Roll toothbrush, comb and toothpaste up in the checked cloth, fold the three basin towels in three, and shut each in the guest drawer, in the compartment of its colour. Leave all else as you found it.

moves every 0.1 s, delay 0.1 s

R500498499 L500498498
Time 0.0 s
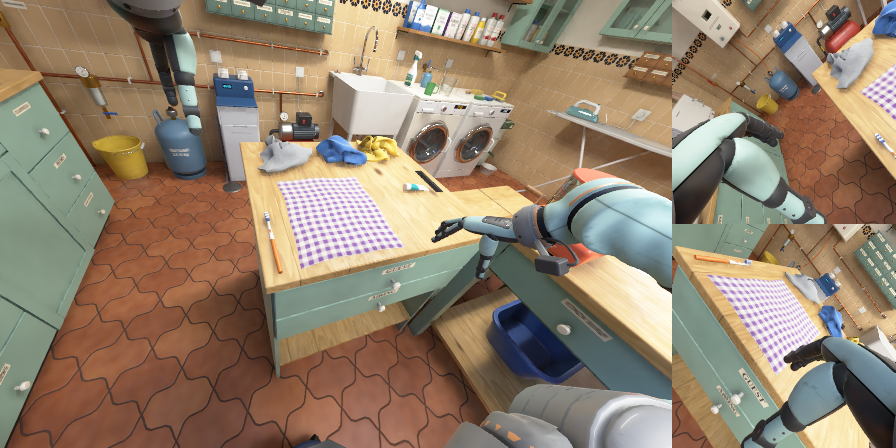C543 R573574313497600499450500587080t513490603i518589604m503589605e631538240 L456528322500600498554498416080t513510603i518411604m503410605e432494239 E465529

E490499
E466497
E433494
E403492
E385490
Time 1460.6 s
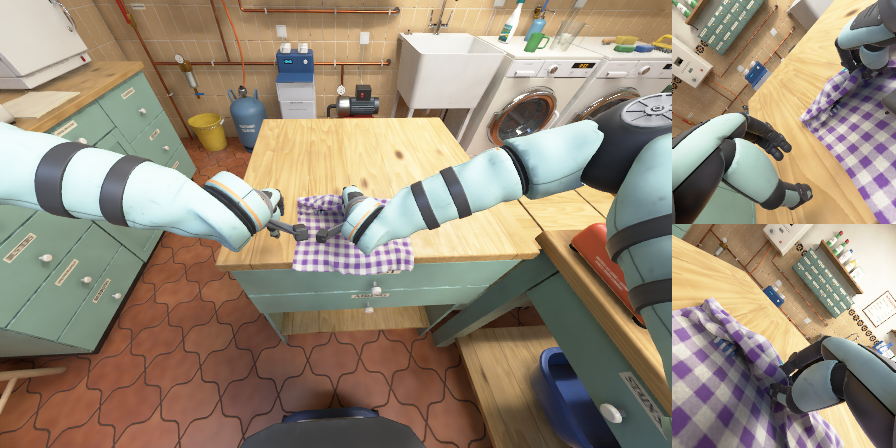C550 R510601340495593538501462593000t515539602i519547605m504543604e574528295 L469587323498599513504513401039t513487604i518435605m503434605e405519280 E497534

R499494502
R500490501
R500489501
R500490500i497487494
R501494498t500511495i498490496m500498499
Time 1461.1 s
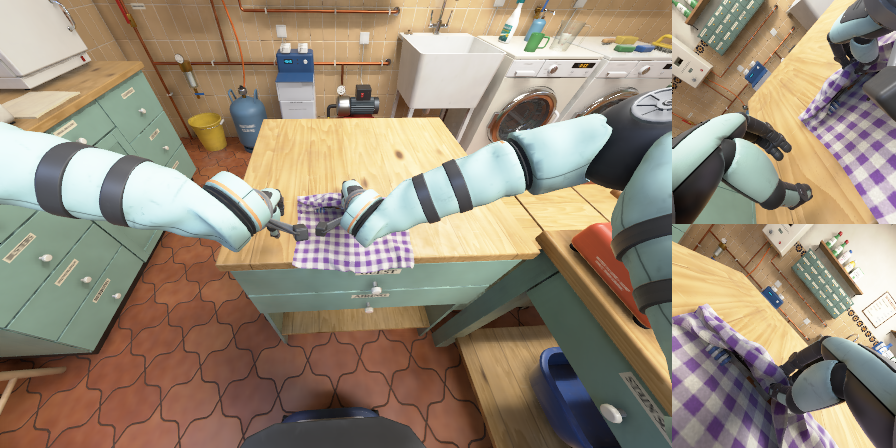C550 R510598342495593538501462593000t515539602i519547605m504543604e574526294 L469587323498599513504513401039t513487604i518435605m503434605e405519280 E497534

R501498496t499499500i499497499m500503501
R501500495t499488502i500505501m500509502
R500500495t498489502i499503501m500506502
R500500495t499484502i499509501m500511501
R500500495t500494501i500502500m500503500
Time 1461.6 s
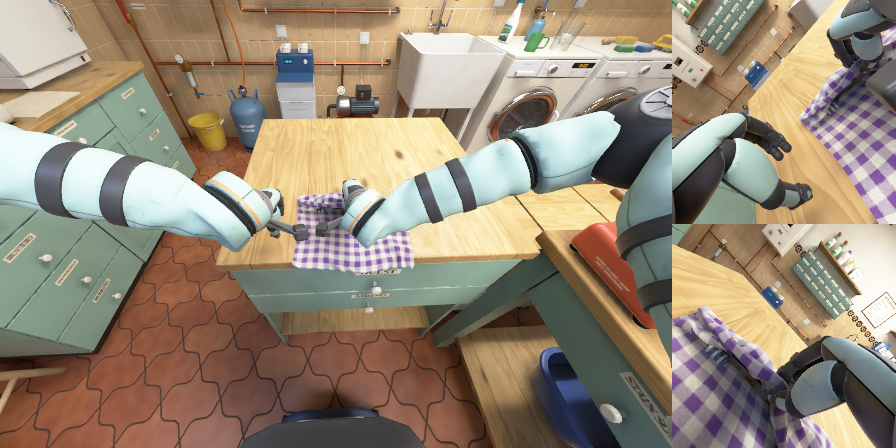C550 R510597340495592538501462593005t513532604i518550605m504550605e575526294 L469587323498599513504513401039t513487604i518435605m503434605e405519280 E497534

R500499496t500493500i500506500m500507500
R501499495t500494500i500506500m500506500
R501500493i500506500
R501502492e497500500
R501502492
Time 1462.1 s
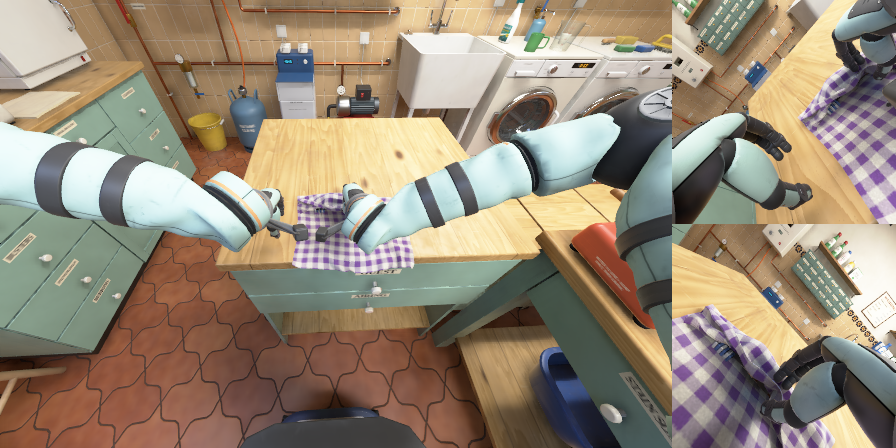C550 R510598338495592538501462593025t512521605i517558606m504559605e575526294 L469587323498599513504513401039t513487604i518435605m503434605e405519280 E497534

R500501491
R500502491
R500502493
R500501493
R500499493
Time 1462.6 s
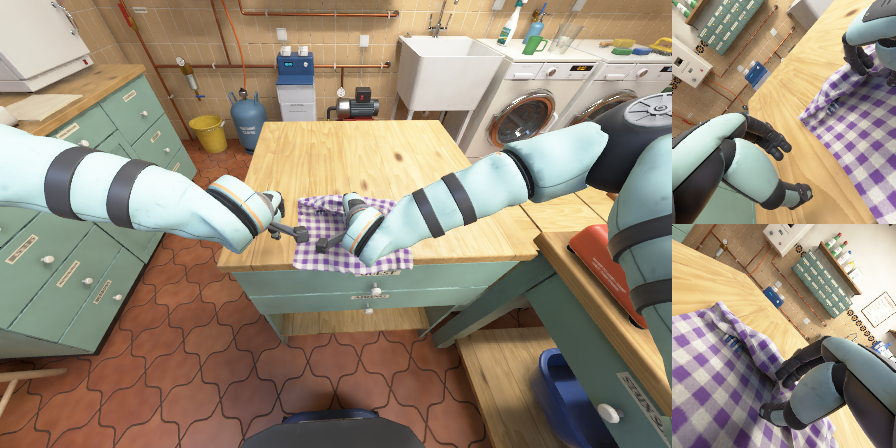C550 R510601335495592538501462593028t512519605i518559605m504560605e574528295 L469588323498599513504513401039t513487604i518435605m503434605e405520281 E497534

R501499493
R501500493
R501500493
R501498493i500501500
R502490495495500499500
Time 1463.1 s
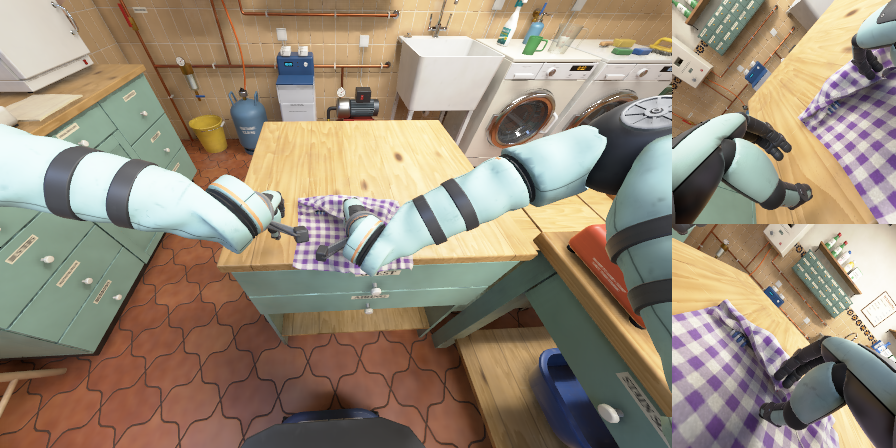C550 R510601331495592538501462593028t512519605i518559605m504560605e574528295 L469588323498599513504513401039t513487604i518435605m503434605e405520281 E497534

R502482496491500499500t500499500m500501500
R503478496489500499500
R503479495489500499500e507478491
R502486497494500500500
hold
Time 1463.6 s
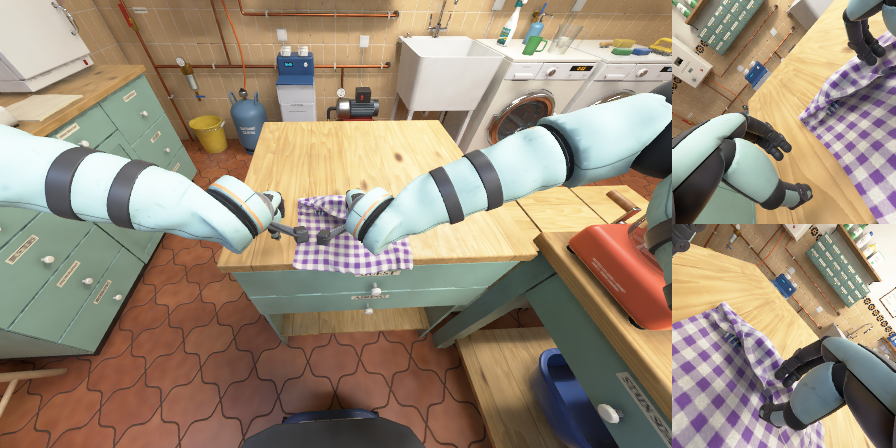C550 R511594329496597523501477597029t512518605i518560606m504561605e578520292 L469588324498599513504513401039t513487604i518435605m503434605e405520281 E497534

hold
hold
hold
R500498498
hold
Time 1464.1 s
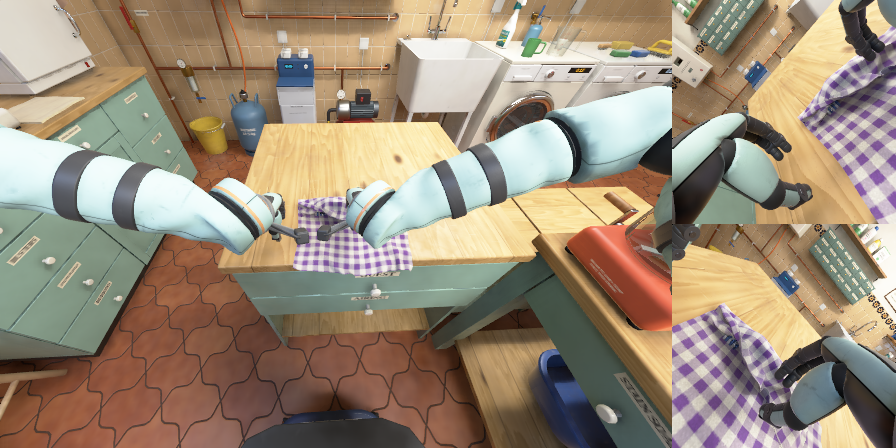C550 R511593329496598522501478598029t512518605i518560606m504561605e578519291 L469589324498599512504513401039t513487604i518435605m503434605e405521281 E497534

R500498498
hold
hold
R511496500498500500500t500499500i500501500
R523494501497500500500m500501500
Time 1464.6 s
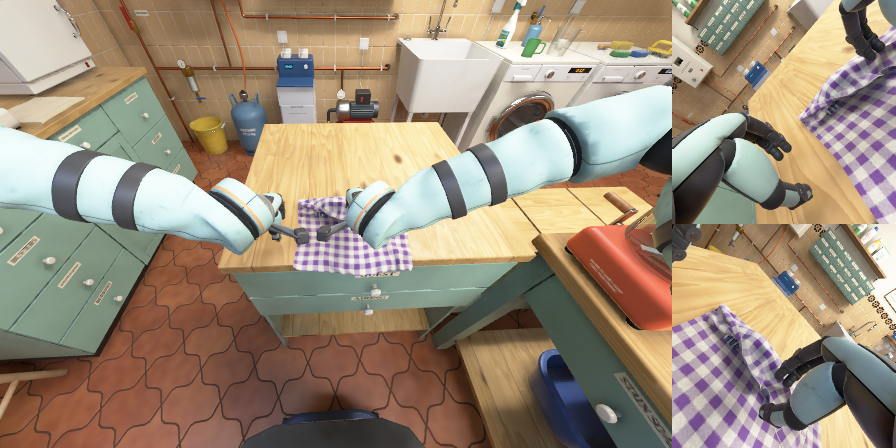C550 R512593329496598521501479598029t512518605i518560606m504561605e578519292 L469589324498599513504513401039t513487604i518435605m503434605e405521281 E497534

R527494500497500500500
R526495499t500498500i500501500m500502500
R526495499498500500500i500501500
R526494500497500500500i500502500
R525494501497500499500
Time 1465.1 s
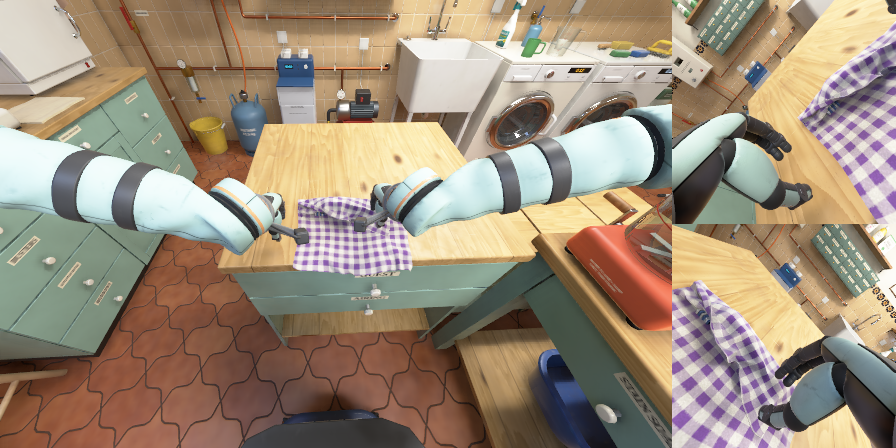C550 R527590329496599516501484599033t512516605i518562606m503563605e592518285 L469589324498599513504513401039t513487604i518435605m503434605e405521281 E497534

R525495502497500499500t501499500m500501500
R526494502497500500500
R525494501497500500500
R515495500t500499500
R504497499
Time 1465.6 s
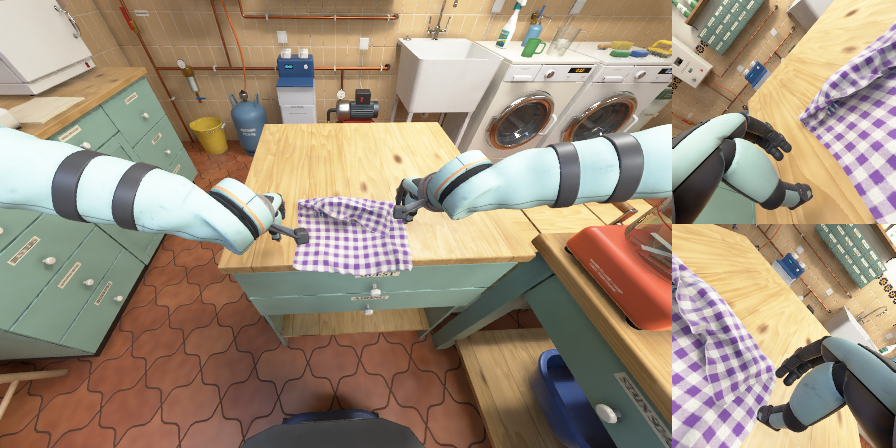C550 R540588330496599511501489599035t513516605i518563606m503564606e604518277 L469589324498599513504513401039t513487604i518435605m503434605e405521281 E497534

hold
hold
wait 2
R500499499
R500499500
hold
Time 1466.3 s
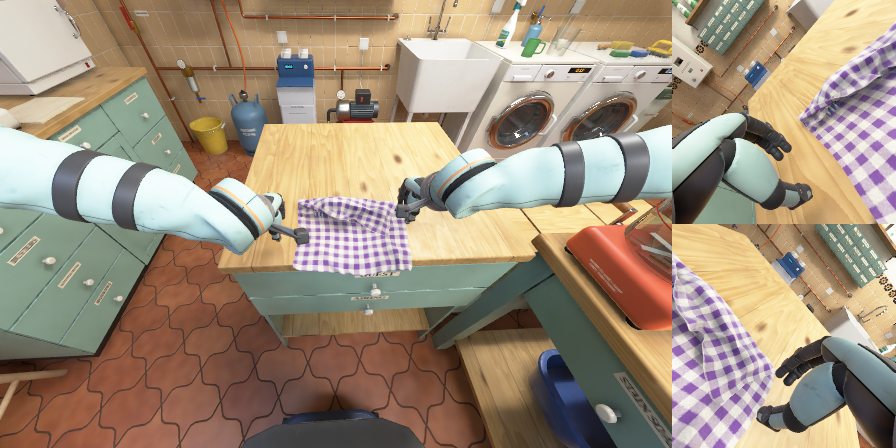C550 R540588330496599511501489599036t513515605i518563606m503564606e605518276 L469589324498599513504513401039t513487604i518435605m503434605e405521282 E497534

hold
hold
R501493497e502503499 L500494498e496508500
R501485496501500500500e509511498 L500486498501500500500e491512499
R500479497e510515498 L499480498e492511497
R501480498e507514499 L500480498e493509496
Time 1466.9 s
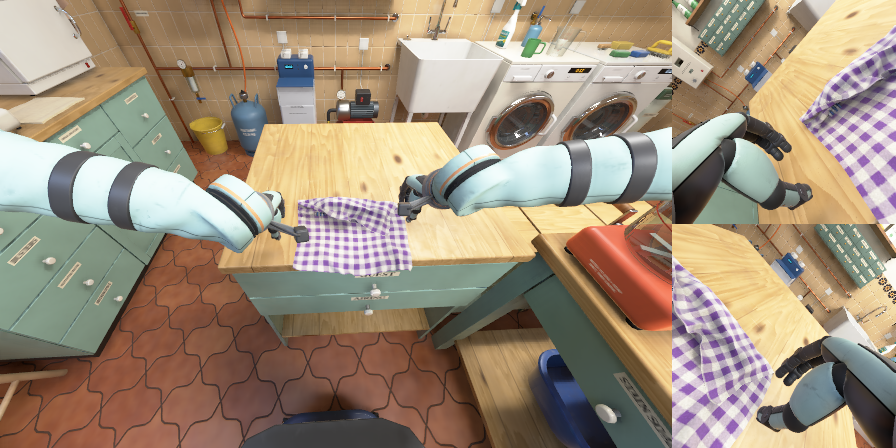C549 R541586330496599511501489599036t513515605i518563606m503564606e607521275 L469587324498599513504513401039t513487604i518435605m503434605e403524281 E497534

R500488499e505519501 L500488498e495514497
R500497501e503524502 L500497500499500500500e496520499
R500502500499500500500e501518503 L499502501e498516501
hold
R499498500
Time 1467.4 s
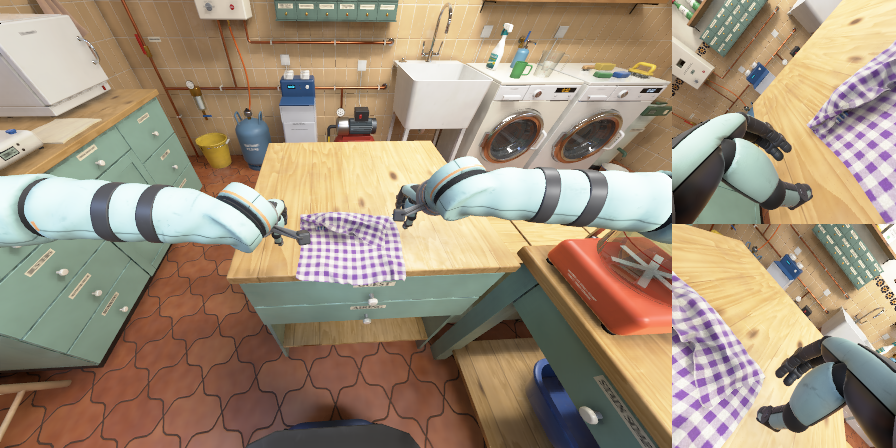C547 R541590335497599510501490599036t513515605i518563606m503564606e610538280 L469591329498599512504512401039t513487604i518435605m503434605e400539286 E497534

hold
B499500500
B492500500
B481500501
B476500501
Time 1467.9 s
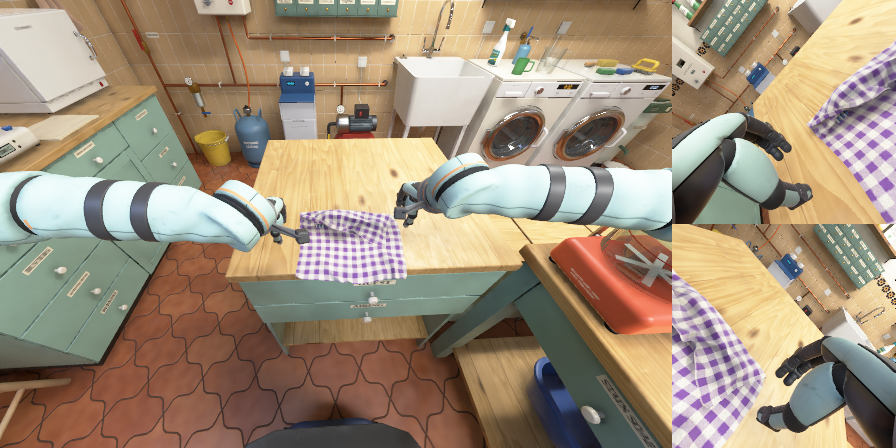C548 R541589334497599510501490599036t513515605i518563606m503564606e610538278 L469590328498599512504512401039t513487604i518435605m503434605e400538284 E497534

B482500500
hold
hold
hold
hold
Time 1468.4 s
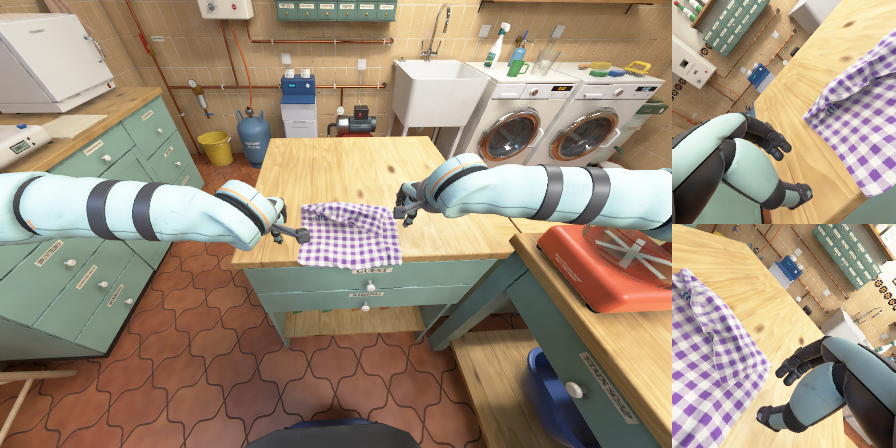C547 R541589336496599511501489599036t513515605i518563606m503564606e609538281 L468590330498599513504513401039t513487604i518435605m503434605e400539287 E497534

hold
hold
hold
hold
hold
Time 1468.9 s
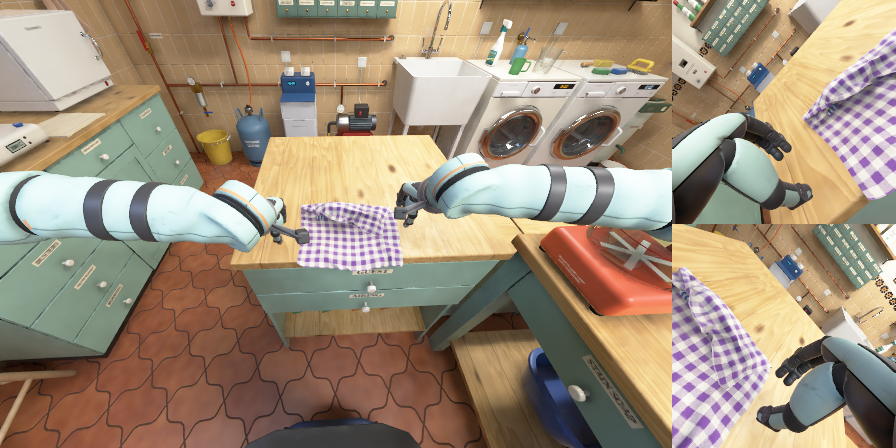C547 R541589335496599511501489599036t513515605i518563606m503564606e610538280 L468590329498599513504513401039t513487604i518435605m503434605e400538285 E497534

hold
R499502491507499501500t500499500i500502500m500501500 L504501493507502500500t500501500i500499500m500499500
R498506484514498501500t500498500m500502500 L509504488513505500500t500502500i500498500m500498500
R497508482516497501500t500497500i500503500m500503500 L511506487515505499500
R496509483516497502500t500498500m500502500 L511507488516505499500t500503500i500498500m500498500
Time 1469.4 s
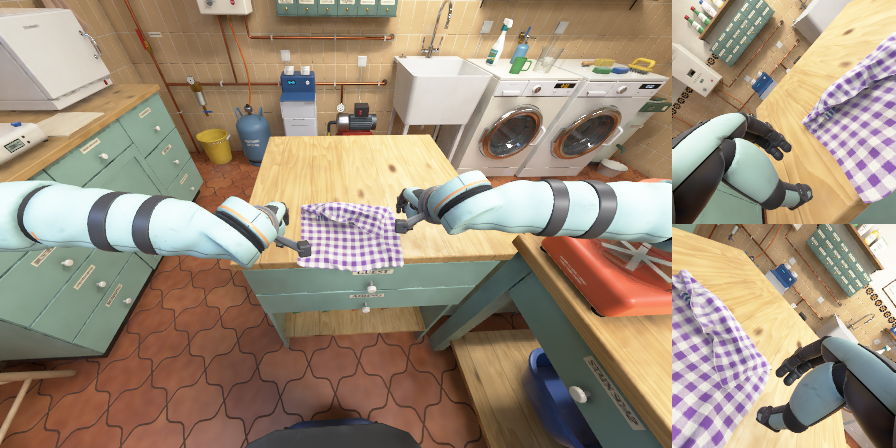C547 R540591332496598521499479598037t513514605i518564606m503564606e612540278 L470591327499598522501522402041t513487604i518434605m503434605e400541285 E497534

R496509484516498502500t500497500i500503500m500503500 L510508489515506499500i500498500
R496509483517498502500 L510508489515506499500t500503500i500498500m500498500
R496509482517497502500t500497500i500503500m500503500 L510507489516505499500
R496509482516497502500 L509506489516505499500t500502500i500498500m500498500e506521502
R497509482516498501500t500497500i500503500m500503500 L509507489515505499500
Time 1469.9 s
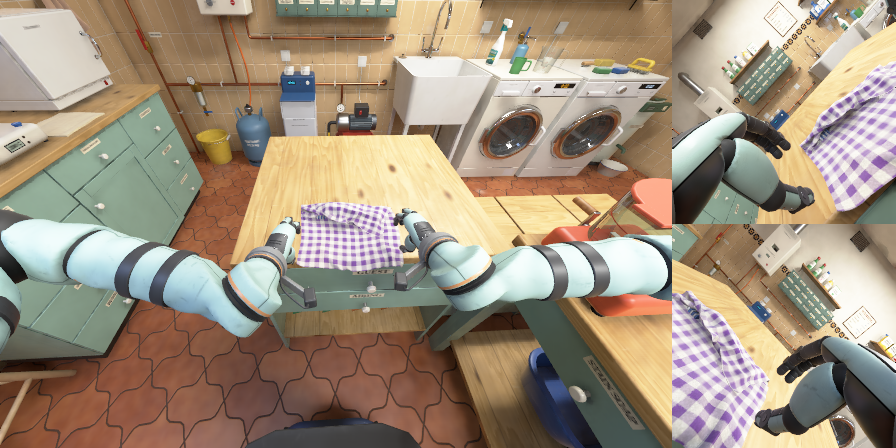C547 R538597324491586550496450586044t512511605i518568606m503568606e615552275 L476595322505587550492550414047t513491604i518431605m503431605e403553287 E497534

R497510483516498501500e499526496 L509507489515505499500t500501500i500498500m500498500
R498513485514497502500e500523495 L506512490513506498500t500501500
R500518487512497502500t500498500e501523493 L502517490512506498500t500501500
R501520488511497502500t500499500e500523493 L500519490511506497500
R500518488511497502500i500501500m500501500e499521493 L500519489511506497500t500501500
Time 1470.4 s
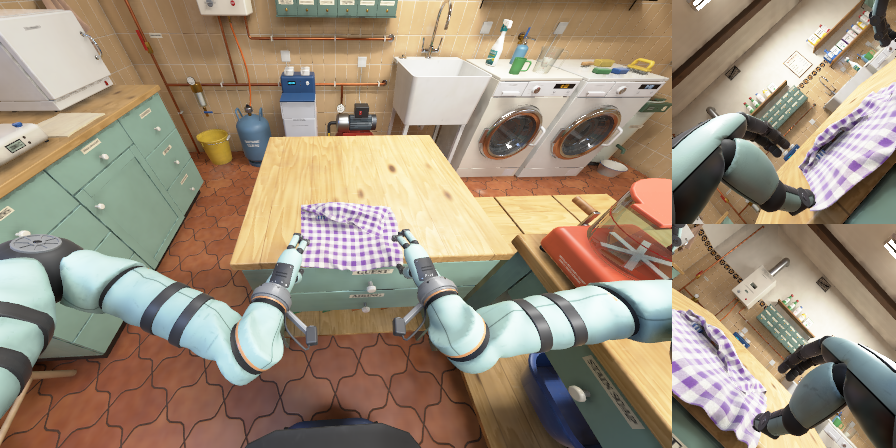C547 R537604317485569571494428569050t512508605i518571606m503571606e615566272 L480602318513570570486571431050t513492604i518429605m503429605e405565287 E497534

R499519487512497502500e497522493 L500519489511506498500e499520493
R499518487511497502500 L500516490510506498500e497520491
R499511491506498501500 L500509493506504498500e498512495
L499502497e500503499
hold
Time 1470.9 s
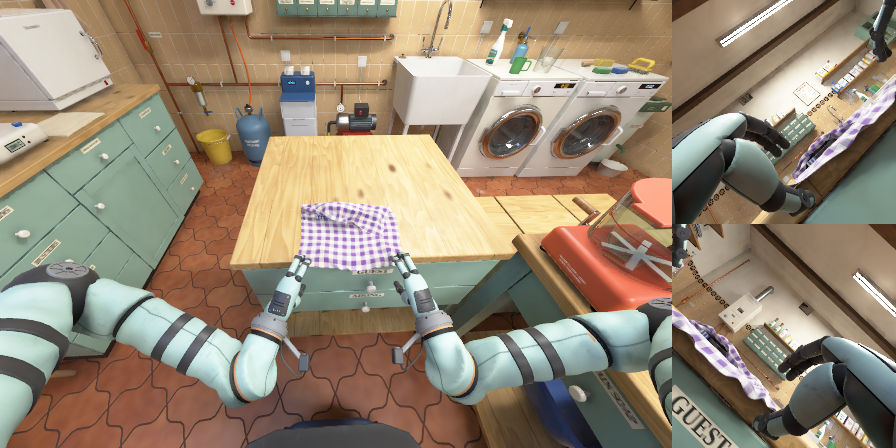C547 R537614312479554582493416554051t512508605i518572606m503572606e614577268 L481610313524556579483583446051t513493605i518429605m503429605e404574283 E497534

hold
R500502503 L499503503
R501505507 L498507508e499503498
R501507508 L498509509e499505496
R500508508 L498509508e500504497
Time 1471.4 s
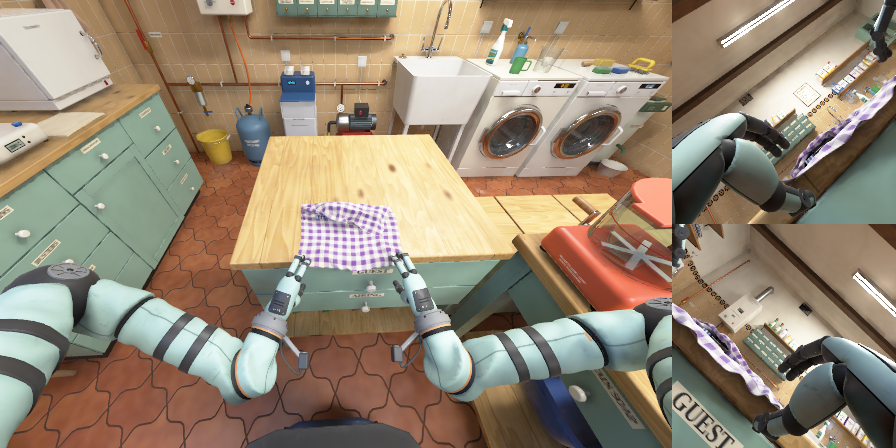C547 R537615314479554582493416554051t512508605i518572606m503572606e614577269 L481612315524556579483583447051t513493605i518429605m503429605e404575283 E497534

R500508508 L499509508
R500507508 L499508509
R499504508499500500500 L499504508499499501500
R498500509498500500500 L500500508497499501500
R497498509498500500500i500499500m500499500 L500498508496499501500
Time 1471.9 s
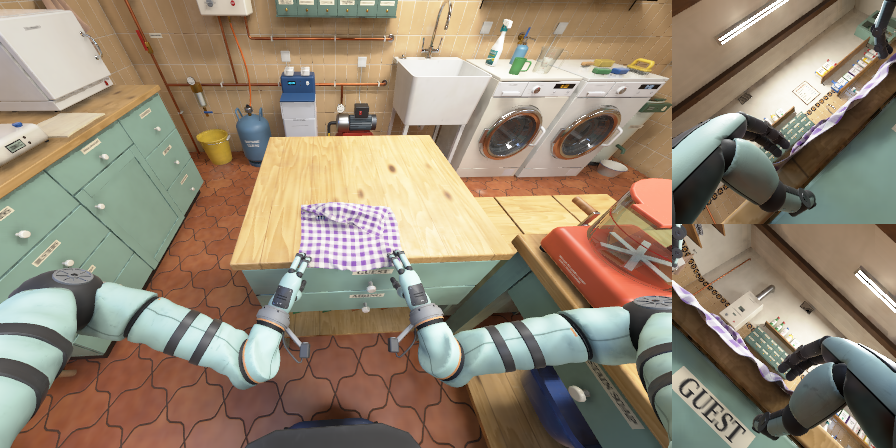C547 R537621319479555581493416554051t512508605i518572606m503572606e612578270 L480618320523557579483582446051t513493605i518429605m503429605e404577282 E497534

R497498509498500499500i500501500 L500497508496498501500t500499500i500501500
R497498509498500499500i500499500 L500497507497498501500m500501500
R498498508498500500500t500503500i500498500m500497500 L500497507497499501500t500497500i500503500m500503500
R499497504t500504500i500496500m500496500 Lt500497500i500502500m500501500
Rt500505500i500496500m500495500 Lt501490500i500506500m500503500
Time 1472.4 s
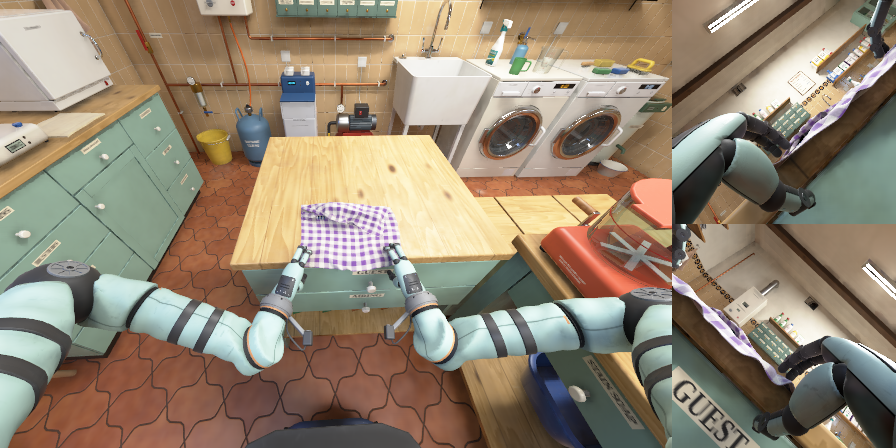C547 R536620324480558579493419558050t512508605i518571606m503571606e611576272 L480617325520562575483578440049t513492605i518430605m503430605e405574284 E497534

R500497498t500504500i500496500m500495500 L499498499500499500500t500496500m500504500
R500497497t500504500i500495500m500494500 L499498498t500496500i500505500m500505500
Rt500504500i500495500m500494500e499497503 L500498498t499496500i500505500m500505500
R500497498t500504500i500494500m500495500 L501498499i500505500m500505500
Rt500504500i500495500 Lt500496500m500505500
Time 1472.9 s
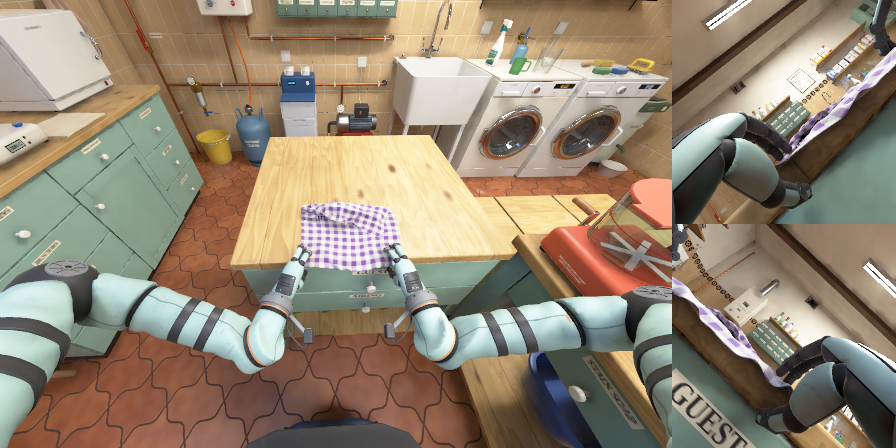C547 R536620324480558579493419558037t513514605i518564606m503563606e611575273 L480617325520563575483578439037t513485605i518437605m503435605e405574284 E497534

Rt500500499i500499500 L500498499m500501500
Rt500506499i500495499m500497499 Lt501489498i500507499m500503499
Rt500502500i500499500m500500499 Lt500498500i500501500m500501500
Rt500504500i500496499m500498499 Li500501500m500502500
Rt500500501i500499500m500499500 L499498498t500501500i500501500m501500500
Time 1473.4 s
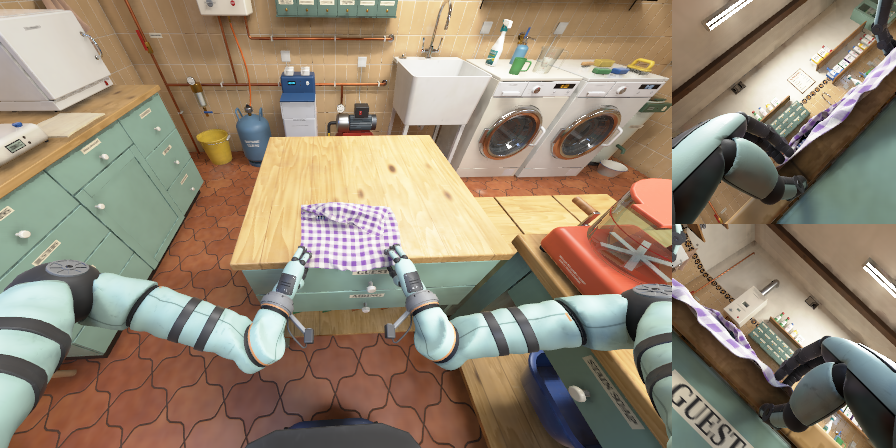C547 R536619324480558579493419558027t513519604i518558605m503558605e611575273 L481617325520563575483578440023t513477604i518442605m503440605e405574284 E497534

R499497498t500502500i500498500m500500501 L499497498t500492498i500506499m500502499e501496502
R500496497t501509498i500494499m500497500 L499497498t500498500i500503500m500504500
R500496498t500504500i500497500m500496500 L500496497t500497500i500504500
R500497498t500504500i500497500m500495500 L499496497t500500501m500503501
R500497498t499501501i500498501m500496500 L499496497t500498500i500504500m500504500
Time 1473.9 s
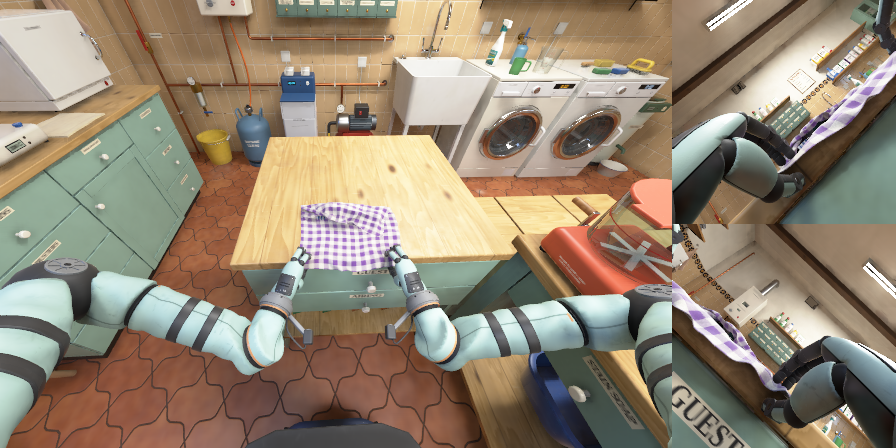C547 R536619323480558579493419558017t513525603i518554605m503556605e611575273 L480616325520563575483578439018t513475604i518445605m503443605e405573284 E497534

R500497498t500503500i500497500m500496500 Lt500497500i500503500m500504500
R500497498t500503500i500496500m500495500 L500497498t500497500i500504500m500505500
R500497497t500504500i500496500 L499497497t500497500i500504500m500504500
R500497497t500504500i500496500m500495500 L499497497t500497500i500504500m500505500
R499497497t500504500i500495500m500495500 L500497498t500497500i500504500m500505500
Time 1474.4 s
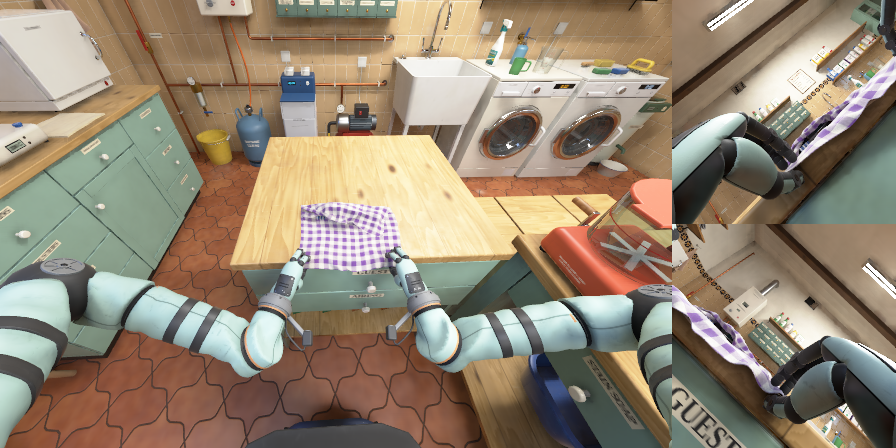C547 R536618323480558579493419558010t513527604i518550605m503550605e612575272 L480615324520563575483578439009t513472604i518450605m503449605e404573284 E497534

R499496497t500504500i500495500m500495500 L500496498t500497500i500505500m500505500
R500496498t500504500i500495500m500495500 L500495497t500497500i500505500m500505500
R500496499t500504500i500495500m500495500 L499495498t500497500i500505500m500505500
R500496499t500504500i500494499m500495500 L499497499t500497500i500505499m500505500
Rt500505500i500494498m500495499 Lt500496500i500506498m500505500
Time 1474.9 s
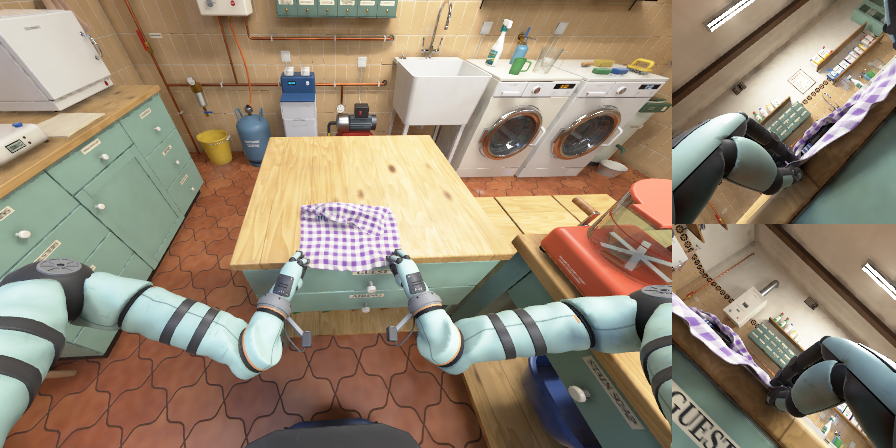C547 R536617322480558579493419558000t513532605i518544606m503543606e612574272 L480613323520563575483578439000t513468604i518456606m503456605e404572284 E497534

Rt500506500m500496499 Lt500495500m500506499
Ri500496499m500498499 Lm500505499
Rt501513495i499492497m501495497 L500499499t501488496i499506498m501505497
Rt502522490i498485493m501491495 Lt502478491i498513494m501509495
Rt503528486i497482491m501489494 Lt503472487i497517492m502511494
